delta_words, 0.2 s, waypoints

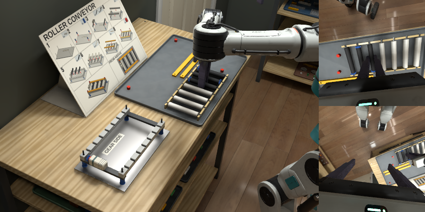R 446 629 1385, 0 100 0, -86 0 -51, 128. L 198 888 1199, 0 100 0, -46 0 -89, 17. Base. Camera 1732, 3 64 76, 100 -4 0

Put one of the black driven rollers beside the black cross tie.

L up 2 tipaway 0 close 17 B500500500
